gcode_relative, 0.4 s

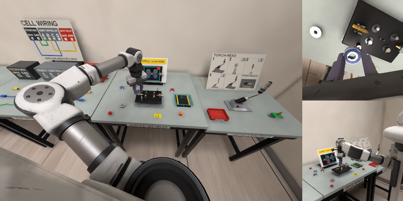R 690 243 128, 0 0 -100, 77 -64 0, 34. Base. Camera 247 23 553, 66 20 -72, 29 -96 0

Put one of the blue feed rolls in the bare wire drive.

G91 G1 X30.0 Y-28.4 Z-16.0 A0.0 B0.1 C38.0 S0.0
